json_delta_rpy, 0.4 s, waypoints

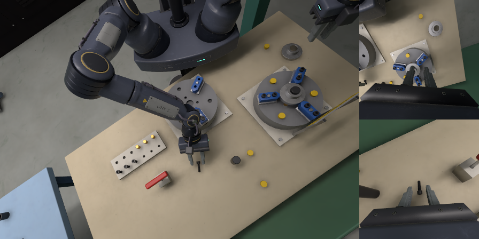R 591 -34 50, 64 -3 -77, -6 -100 0, 36. L 303 398 292, 0 -1 -100, 0 100 -1, 24. Base. Camera 638 22 763, -31 -14 -94, 13 97 -19

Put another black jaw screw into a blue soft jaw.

{"right": {"position": {"x": 1.7, "y": 0.3, "z": -33.6}, "rotation": {"roll": 0.1, "pitch": 0.0, "yaw": -0.2}}, "left": {"position": {"x": 0.0, "y": 0.1, "z": -0.1}}, "base": {"forward": 0.0, "left": 0.1, "turn_left": 0.0}}
